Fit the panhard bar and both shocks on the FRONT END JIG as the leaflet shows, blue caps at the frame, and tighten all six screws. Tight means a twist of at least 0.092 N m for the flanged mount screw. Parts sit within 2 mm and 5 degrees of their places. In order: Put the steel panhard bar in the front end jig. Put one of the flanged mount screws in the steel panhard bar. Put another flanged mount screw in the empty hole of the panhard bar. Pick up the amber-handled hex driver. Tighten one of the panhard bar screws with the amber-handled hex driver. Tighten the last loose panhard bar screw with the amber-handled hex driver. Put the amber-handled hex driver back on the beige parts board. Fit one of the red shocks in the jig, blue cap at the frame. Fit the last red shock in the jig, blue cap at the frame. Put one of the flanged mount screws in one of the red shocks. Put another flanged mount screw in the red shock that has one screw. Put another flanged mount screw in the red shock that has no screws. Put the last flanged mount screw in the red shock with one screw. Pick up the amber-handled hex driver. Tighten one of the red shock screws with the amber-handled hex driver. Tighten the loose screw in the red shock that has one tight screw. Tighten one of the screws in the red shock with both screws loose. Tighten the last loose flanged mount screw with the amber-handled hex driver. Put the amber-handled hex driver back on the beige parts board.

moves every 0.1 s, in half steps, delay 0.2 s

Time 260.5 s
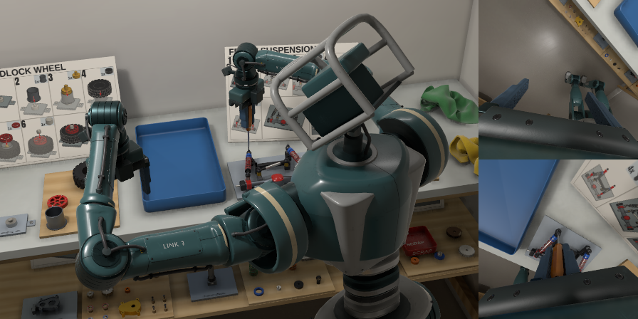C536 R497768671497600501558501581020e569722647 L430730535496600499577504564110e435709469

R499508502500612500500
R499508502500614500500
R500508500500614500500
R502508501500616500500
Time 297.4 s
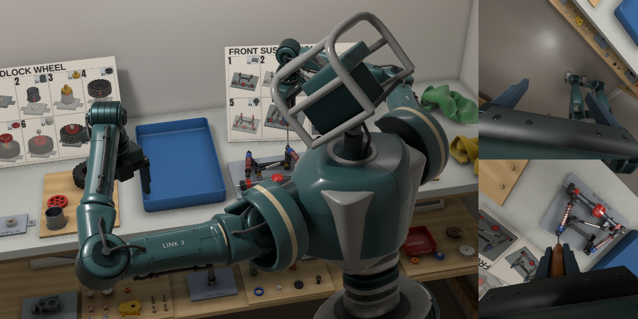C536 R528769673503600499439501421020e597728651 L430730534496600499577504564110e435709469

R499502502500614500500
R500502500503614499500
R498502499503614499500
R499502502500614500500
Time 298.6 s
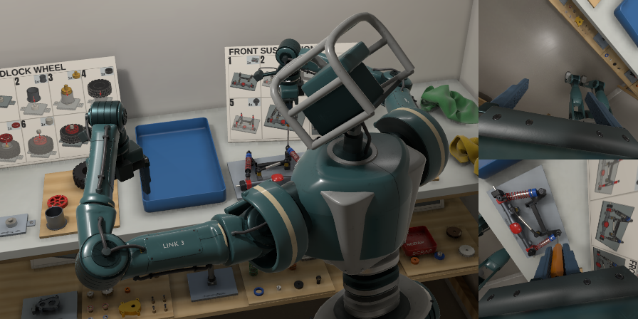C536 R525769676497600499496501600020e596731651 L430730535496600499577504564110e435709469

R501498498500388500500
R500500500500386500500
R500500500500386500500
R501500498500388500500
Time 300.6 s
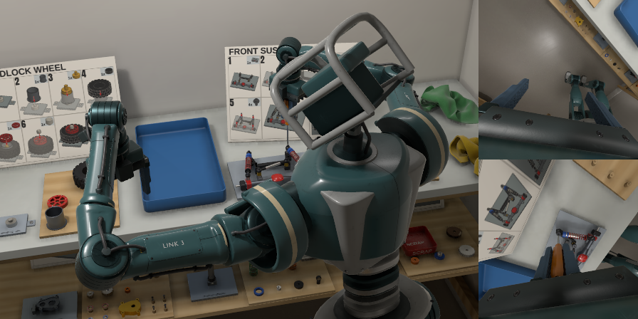C536 R529768676501600503579501439020e597727651 L430730535496600499577504564110e435709469

R498498499500386500500
R500498500500386500500
R500500500500386500500
R500500500500394500500
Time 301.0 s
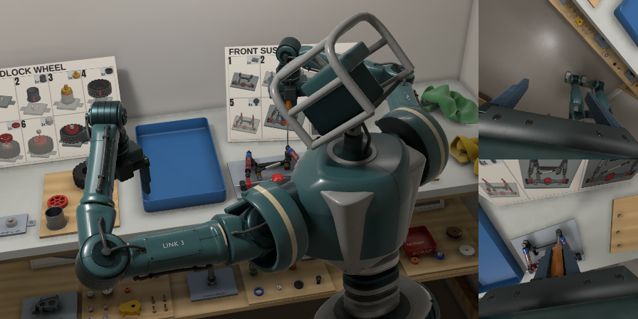C536 R528767677498600503598501520020e597726651 L430730535496600499577504564110e435709469

R498500499501434498500
hold
R501498498500496500500
hold
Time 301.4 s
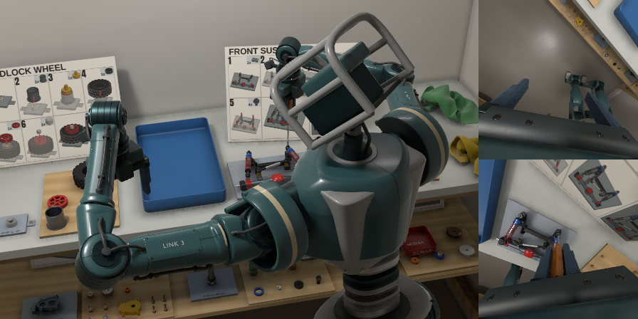C536 R527767677497600501563501578020e597726651 L430730535496600499577504564110e435709469

R500500500
hold
hold
hold
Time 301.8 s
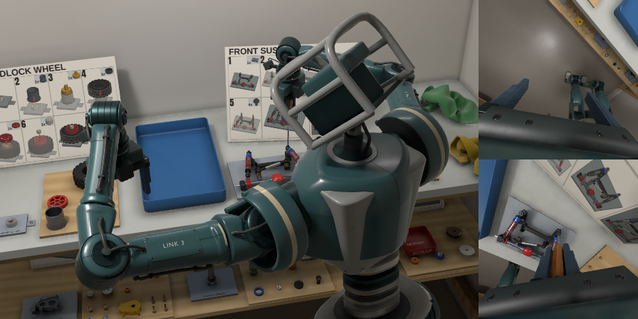C536 R526767677497600501559501580020e597726651 L430730535496600499577504564110e435709469

R500506500
R502512501500508500500
R502510501500548500500
R499504502500590500500
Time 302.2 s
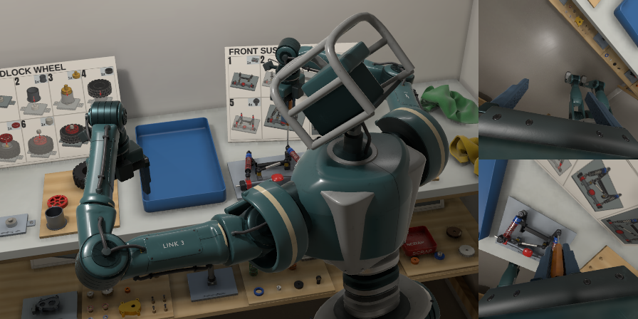C536 R526768677497600501560501580020e597726651 L430730535496600499577504564110e435709469

R499502502500610500500e500498500
R501502503500614500500
R501502503502614501500
R500502500502614501500
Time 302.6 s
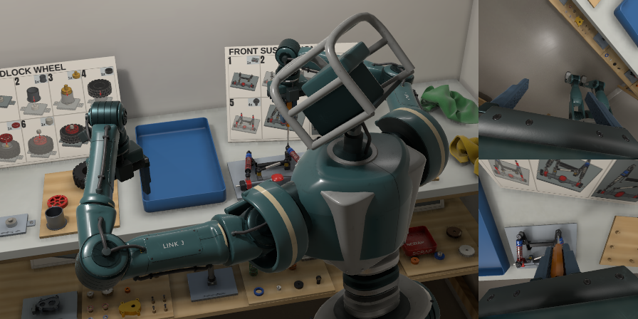C536 R528769677499600502597500525020e597726651 L430730535496600499577504564110e435709469

R499502502502614501500
R499502502502614501500
R499502502502614501500
R499502502502614501500
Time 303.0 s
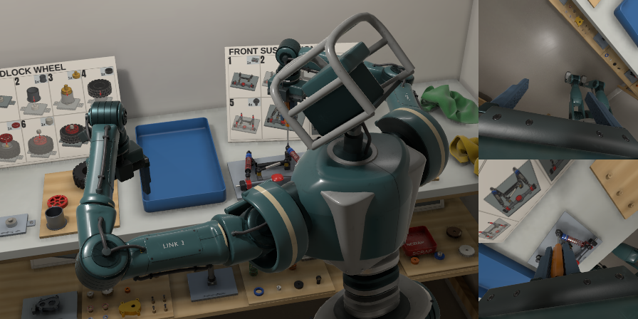C536 R529769676501600503588500452020e597727651 L430730534496600499577504564110e435709469

R501502503502614501500
R502502501502614501500
R500502500502614501500
R500502500503612499500
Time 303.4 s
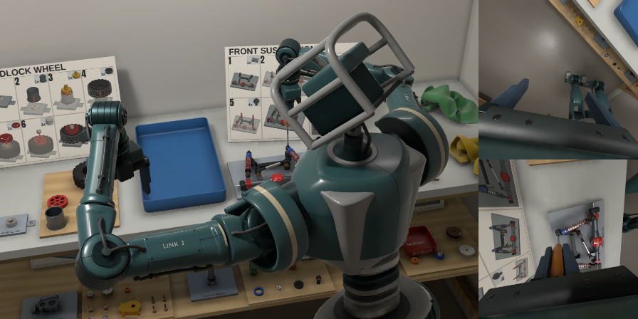C536 R530769674503600500509500400020e597728651 L430730534496600499577504564110e435709469

R499502502503614499500e503500499
R499502502500614500500
R499502502500614500500
R499502502503614499500
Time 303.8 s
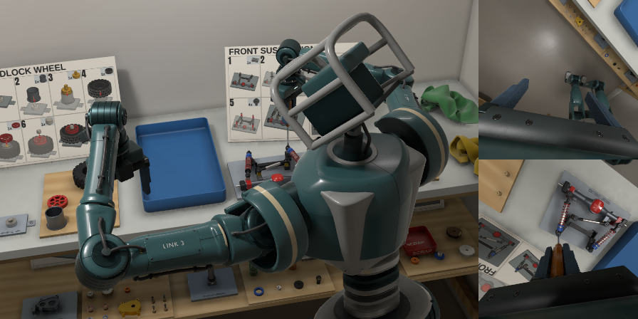C536 R528769673503600499439501421020e597728651 L430730534496600499577504564110e435709469

R500502500503614499500
R499502502503614499500
R499502502500614500500
R499502502500614500500
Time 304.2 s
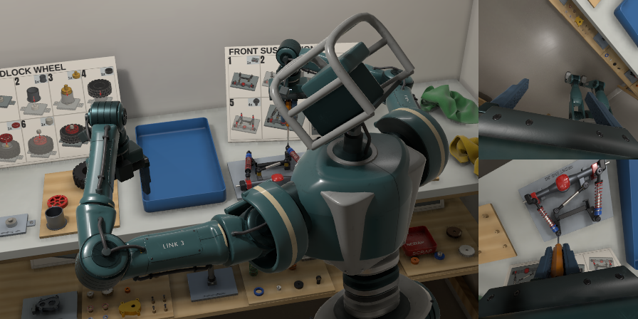C536 R526769673501600497400501506020e597729651 L430730534496600499577504564110e435709469

R499502502501614498500
R500502500501614498500
R500502500503614499500e500502500
R500500500500606500500
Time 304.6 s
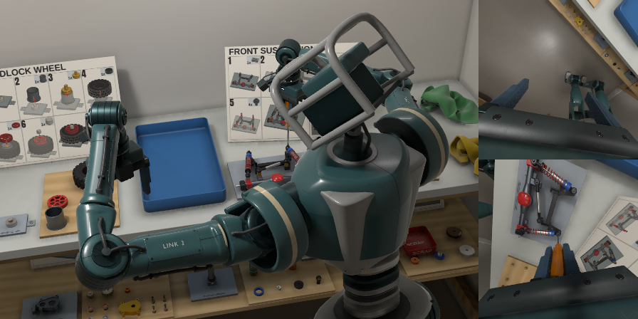C536 R525769675498600497440502580020e596731651 L430730534496600499577504564110e435709469

R499496502500568500500
R499490502500516500500
R500490500500456500500
R502490501502408501500
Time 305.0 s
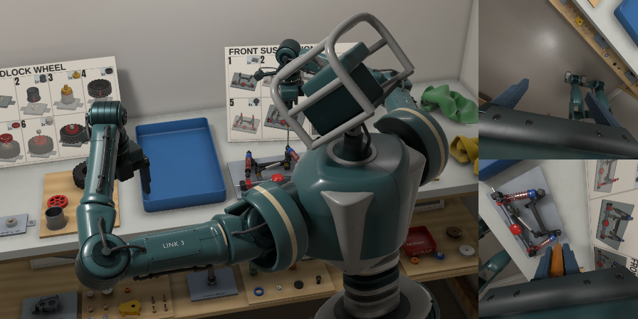C536 R526769676497600499496501600020e596731651 L430730535496600499577504564110e435710469

R503498499500388500500
R500500500500386500500
R500500500500386500500
R501500498500386500500
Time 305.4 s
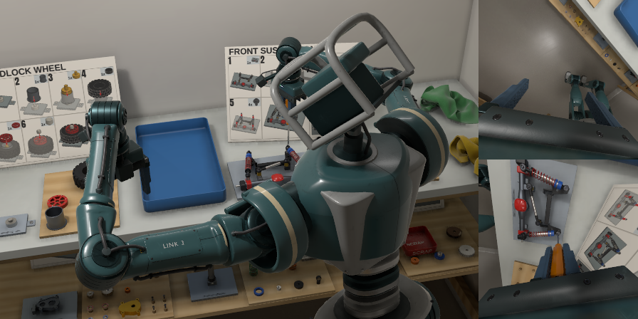C536 R526768675498600497436501576020e596730651 L430730535496600499577504564110e435709469

R501500498500388500500
R500500500500386500500
R499500502500386500500
R499500502500388500500
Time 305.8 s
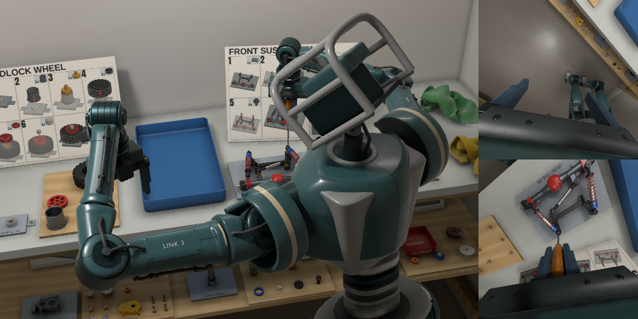C536 R526768673501600497401501512020e597729651 L430730535496600499577504564110e435709469

R500500500500386500500
R500500500500386500500
R500498500499386502500
R500498500499386502500
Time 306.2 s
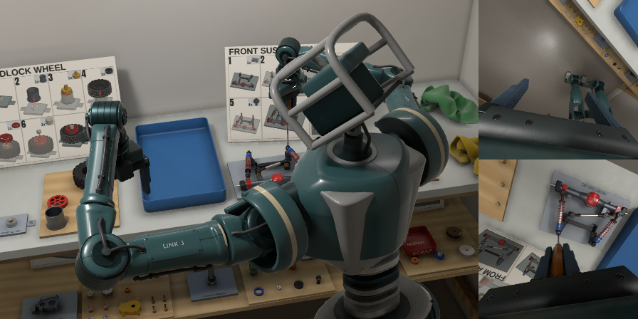C536 R528768673503600499435501424020e597728651 L430730535496600499577504564110e435709469

R500500500500386500500
R500500500500386500500
R500500500500386500500
R502500501500388500500
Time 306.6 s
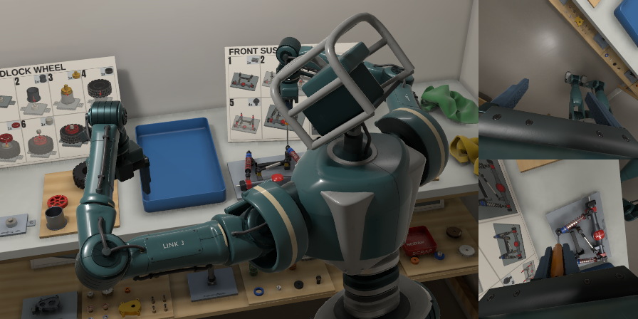C536 R529768675503600501515501401020e597727651 L430730535496600499577504564110e435709469

R500500500500386500500
R497500501500386500500
R497500501500386500500
R498500499500386500500
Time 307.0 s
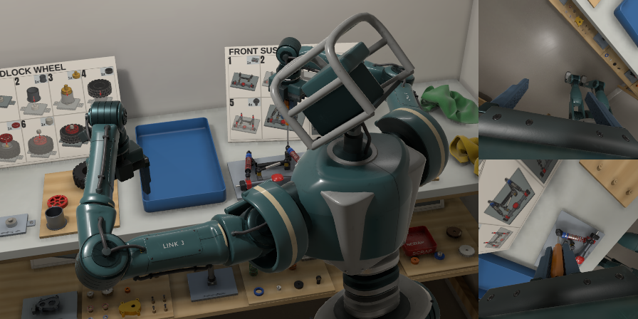C536 R529768676501600503579501438020e597727651 L430730535496600499577504564110e435709469

R500500500500384500500
R500500500500384500500
R500500500500386500500
R501500498500394500500
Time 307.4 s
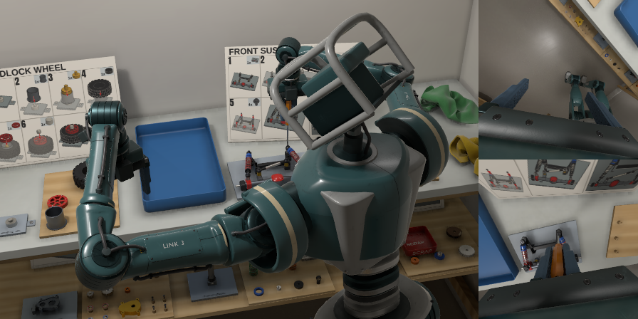C536 R528768677498600503595501530020e597726651 L430730535496600499577504564110e435709469

R501498498500434500500
R500498500500476500500
hold
hold
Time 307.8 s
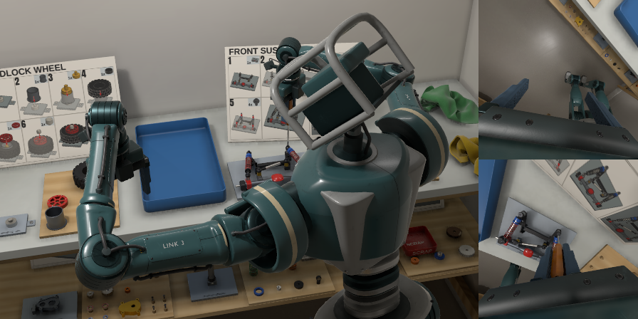C536 R527768677497600501560501580020e597726651 L430730535496600499577504564110e435709469

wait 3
R500508500
R501514498500508500500
R503510499500548500500
R500504500500590500500e500498500
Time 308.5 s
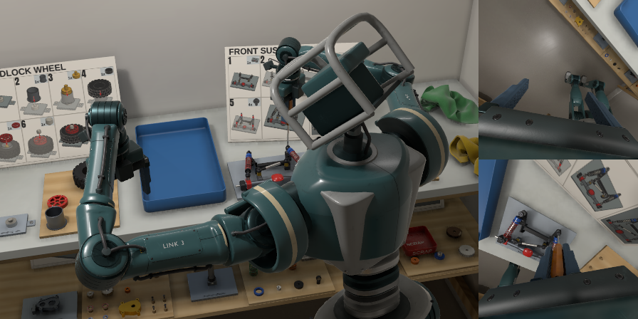C536 R526768677497600501560501580020e597726651 L430730535496600499577504564110e435709469

R500504500498610499500
R500504500498614499500
R500504500500614500500
R502502501500614500500
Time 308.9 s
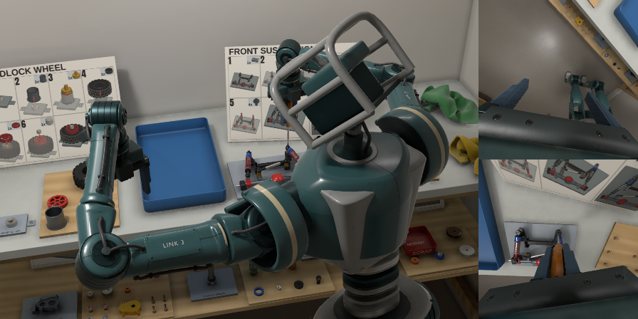C536 R528769677498600503589501545020e597726651 L430730535496600499577504564110e435709469

R502502501499614502500
R500504500500614500500
R500502500500614500500
R500504500500614500500
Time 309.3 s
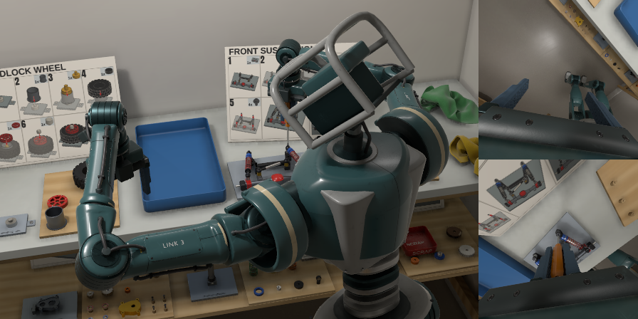C536 R529769677501600503592501461020e597727651 L430730534496600499577504564110e435709469

R500504500500614500500
R500504500500612500500
R500504500500614500500e504496500
R500504500500614500500
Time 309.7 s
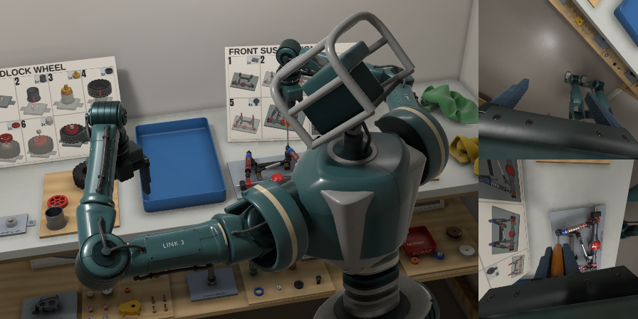C536 R530769675503600501520501402020e597728651 L430730534496600499577504564110e435709469

R500504500500614500500
R500504500500614500500
R500504500500614500500
R500504500501614498500
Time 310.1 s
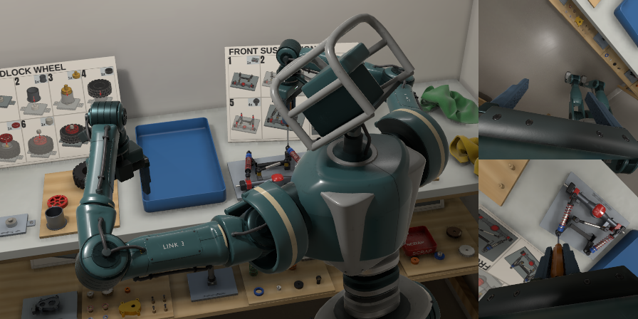C536 R528769673503600498439500421020e597728651 L430730534496600499577504564110e435710469

R500504500501616498500
R499504502500614500500
R502504501500614500500
R502504501501614498500
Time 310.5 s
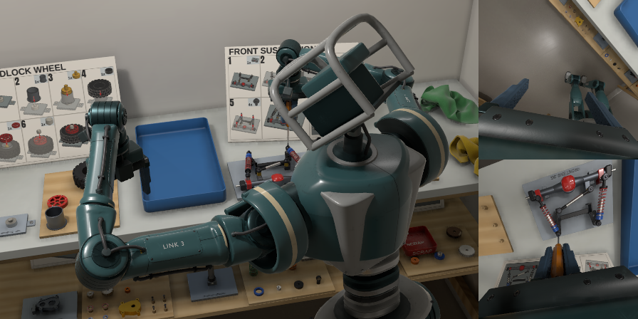C536 R527769673501600497400501495020e597729651 L430730534496600499577504564110e435710469

R500504500501614498500
R500504500498614499500
R502504501498612499500
R500502500498606499500
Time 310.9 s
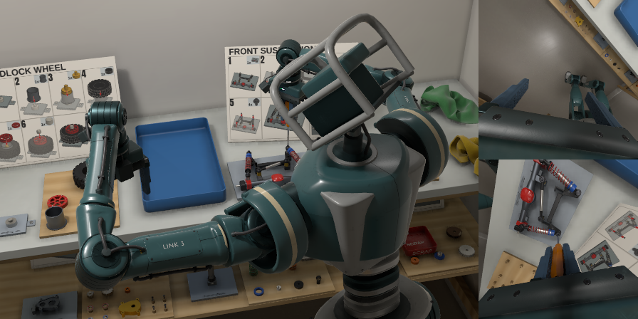C536 R525769674498600498432501573020e597730651 L430730534496600499577504564110e435710469

R500496500501566498500
R500492500501516498500
R502490501500456500500
R503492499500408500500
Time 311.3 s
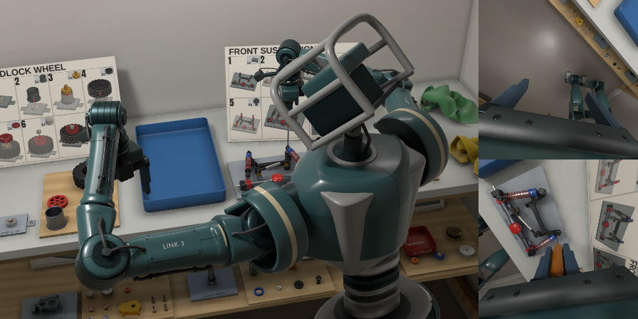C536 R526769676497600499496501600020e596731651 L430730535496600499577504564110e435710469

R501498498500390500500
R500500500500386500500
R500500500500386500500
R500500500500386500500
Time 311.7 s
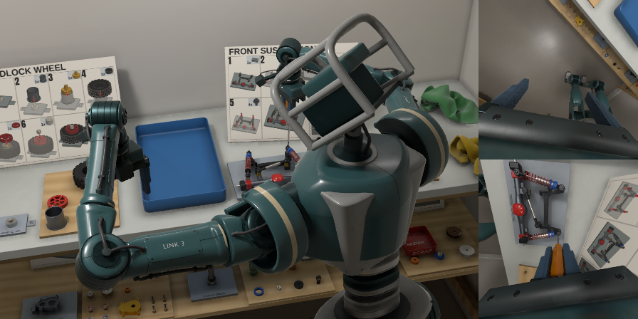C536 R526768675498600498444501583020e597730651 L430730535496600499577504564110e435710469

R502500501500388500500
R502500501500386500500
R502500501500386500500
R500500500500386500500
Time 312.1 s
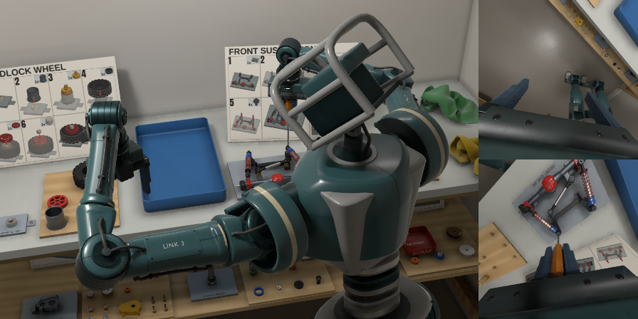C536 R526768673500600497402501522020e597729651 L430730535496600499577504564110e435710469

R499500502500386500500
R499498502500386500500
R500498500500386500500
R500500500499386502500
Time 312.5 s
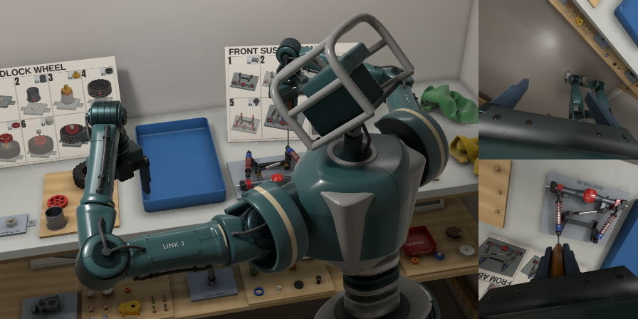C536 R528768673503600498427501432020e597728651 L430730535496600499577504564110e435710469

R500502500499386502500
R499500502500386500500
R499500502500386500500
R498500499500386500500
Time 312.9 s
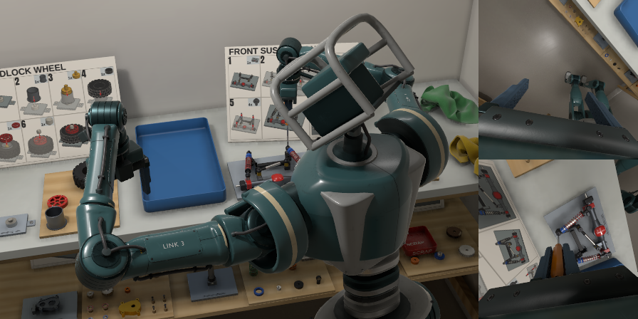C536 R530768674503600501504501400020e597728651 L430730535496600499577504564110e435710469

R500498500500386500500
R500498500500384500500
R500500500500386500500
R498502499500388500500
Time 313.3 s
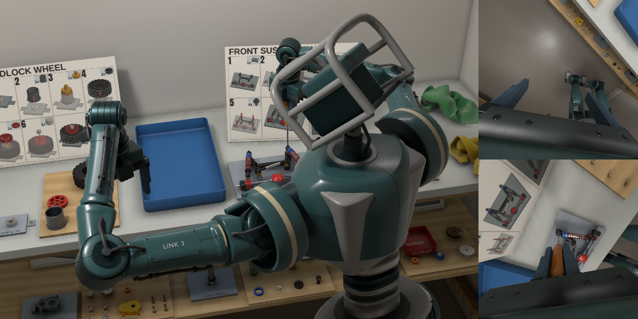C536 R529768676501600503579501438020e597727651 L430730535496600499577504564110e435710469

R498500499500386500500
R498500499500386500500
R500500500500386500500
R500500500500394500500
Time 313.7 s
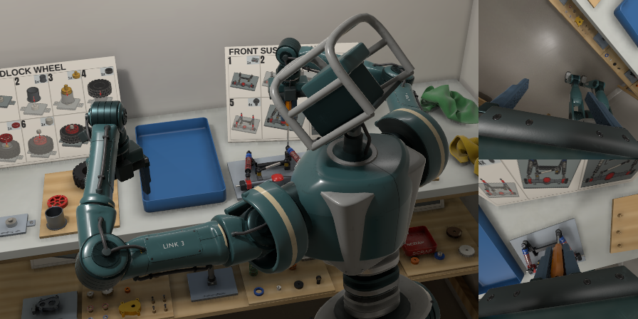C536 R528768677499600503598501520020e597727651 L430730535496600499577504564110e435710469

R500500500500434500500
hold
R500500500500496500500
hold
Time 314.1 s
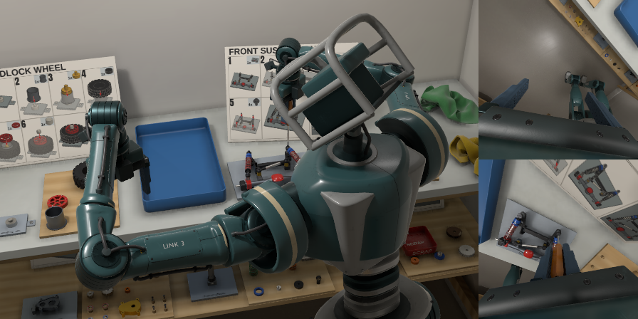C536 R527768677497600501563501577020e597726651 L430730535496600499577504564110e435710469

hold
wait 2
R501504498
R502508497500508500500
R501508498500548500500
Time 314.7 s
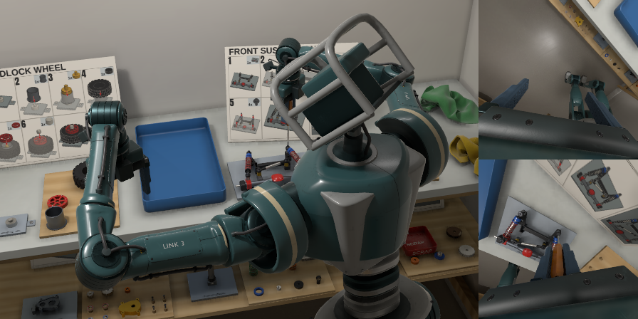C536 R527768677497600501560501580020e597726651 L430730535496600499577504564110e435710469

R501504498498590499500e500498500
R501502498498610499500
R501502498498614499500
R501502498498614499500
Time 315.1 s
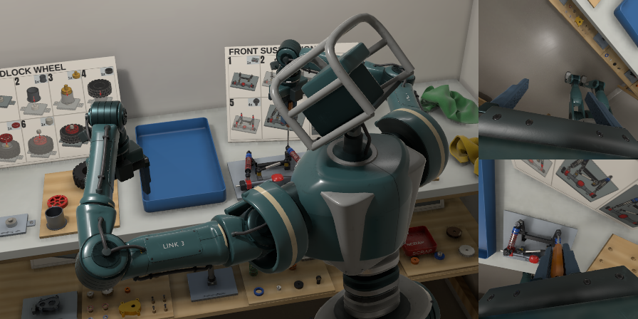C536 R527769677497600503584501555020e598726651 L430730535496600499577504564110e435710469

R501502498498614499500
R501502498497614501500
R501502498499614502500
R501502498500616500500
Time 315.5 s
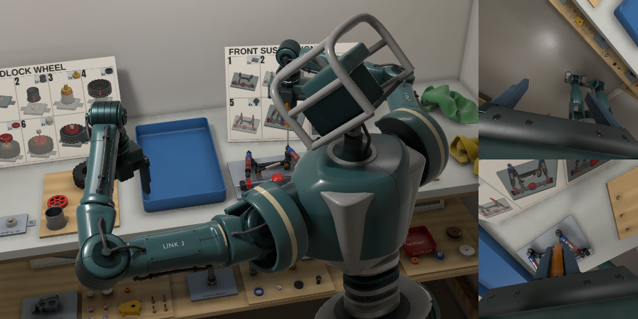C536 R529769677500600504596501472020e598727651 L430730535496600499577504564110e435710469

R501502498498614499500
R500502500497614501500
R499502497499614502500
R499500497500616500500
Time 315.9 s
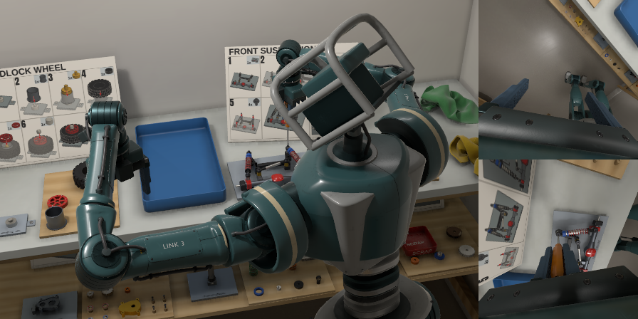C536 R530769675502600503541501409020e598728651 L430730535496600499577504564110e435710469

R500500500498614499500
R500500500498612499500
R501500498500614500500e503500499
R501500498500614500500
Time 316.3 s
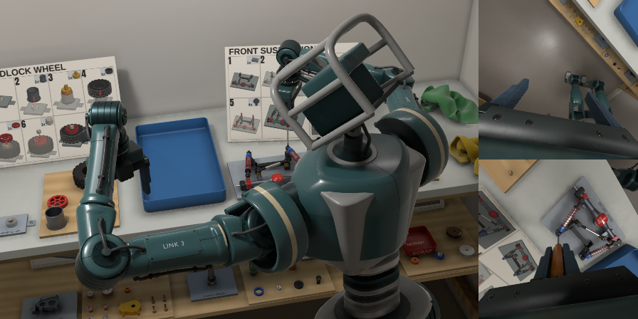C536 R529769673503600500457501410020e597729651 L430730535496600499577504564110e435710469

R500500500500614500500
R500500500498616499500
R500500500498614499500
R500500500500612500500
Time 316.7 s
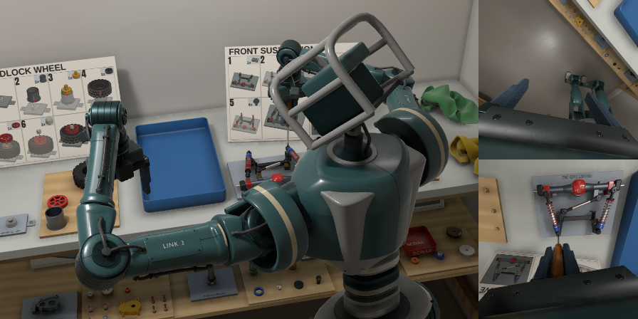C536 R527769673501600498403501474020e597730651 L430730535496600499577504564110e435709469

R498500499500614500500
R500500500498614499500
R500500500498614499500
R501500498498614499500
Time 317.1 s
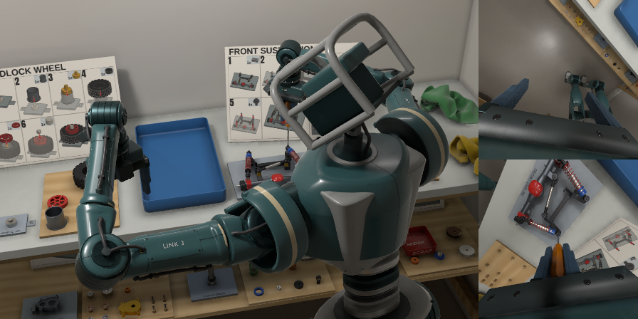C536 R526769674499600497418500557020e597731651 L430730535496600499577504564110e435710469

R501498498500606500500
R501494498498566499500
R500490500498516499500
R501488498498456499500
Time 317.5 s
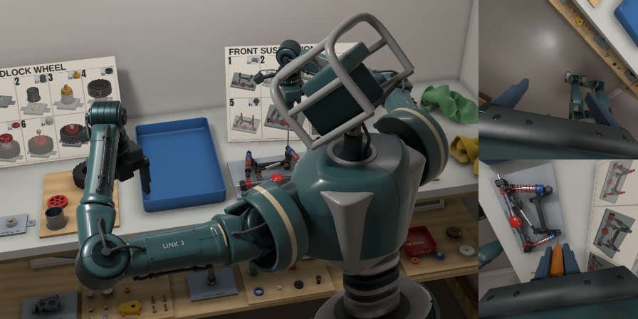C536 R526769676497600499487500599020e596732651 L430730535496600499577504564110e435710469

R501488498500408500500
R501496498500390500500
R500502500500386500500
R500502500500386500500
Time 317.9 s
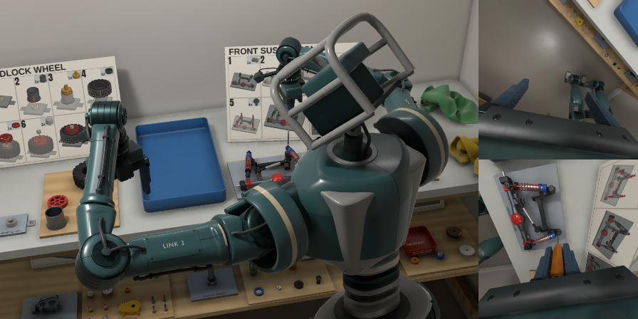C536 R526768675497600498463501593020e596731651 L430730534496600499577504564110e435709469

R500500500502386501500
R500500500502386501500
R500500500500388500500
R502500501500386500500
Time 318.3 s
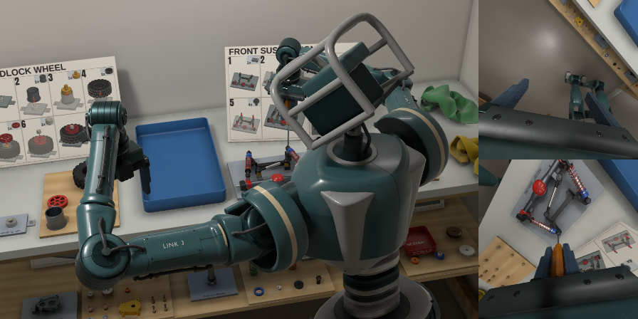C536 R526768673500600497405501533020e597730651 L430730535496600499577504564110e435709469

R502500501500386500500
R502500501500386500500
R502500501500386500500
R500498500500386500500
